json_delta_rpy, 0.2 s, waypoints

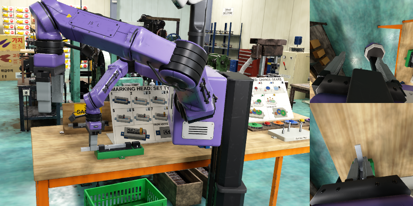R 450 -101 47, 2 0 -100, 37 -93 0, 14. L 461 418 367, 0 0 -100, 0 -100 0, 94. Base. Camera 221 1191 559, -2 -97 -23, -100 1 5

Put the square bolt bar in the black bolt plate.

{"right": {"position": {"x": -1.5, "y": -3.7, "z": -0.1}, "rotation": {"roll": 0.0, "pitch": 0.0, "yaw": -3.0}, "grip": 0.00}, "left": {"position": {"x": -0.7, "y": -0.3, "z": 0.4}}}
